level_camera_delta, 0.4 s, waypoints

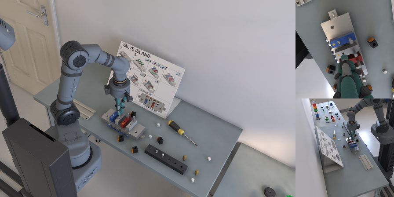R -63 1112 1046, 0 100 0, 20 0 98, 8. Base. Camera 2087, 5 69 72, 100 -7 0

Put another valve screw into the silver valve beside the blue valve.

R500503500501501500498 B500500500
